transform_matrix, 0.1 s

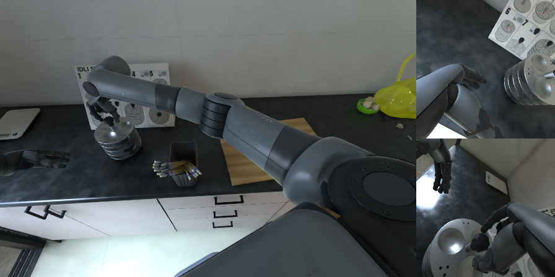R 716 91 197, 0 -1 -100, 64 77 -1, 28, tips 16 16 124, 26 77 125, 6 43 75, -13 40 66. L 625 273 149, -22 -79 -57, -81 -18 56, 96, tips 17 13 122, 29 -106 123, 6 -107 125, -18 -107 121. Camera 119 -35 656, 57 -28 -77, -44 -90 0
right matrix: -0.772 0.636 0.000 0.716 0.636 0.772 -0.010 0.091 -0.007 -0.008 -1.000 0.197; gripper: 0.028; thumb: 0.016 0.016 0.124; index: 0.026 0.077 0.125; middle: 0.006 0.043 0.075; ring: -0.013 0.040 0.066
left matrix: 0.550 -0.806 -0.220 0.625 -0.585 -0.184 -0.790 0.273 0.596 0.563 -0.573 0.149; gripper: 0.096; thumb: 0.017 0.013 0.122; index: 0.029 -0.106 0.123; middle: 0.006 -0.107 0.125; ring: -0.018 -0.107 0.121

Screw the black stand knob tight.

right matrix: -0.859 0.513 0.003 0.715 0.513 0.859 -0.002 0.093 -0.004 0.000 -1.000 0.197; index: 0.027 0.077 0.125; ring: -0.013 0.041 0.066
left matrix: 0.550 -0.806 -0.220 0.625 -0.585 -0.184 -0.790 0.273 0.596 0.563 -0.572 0.149
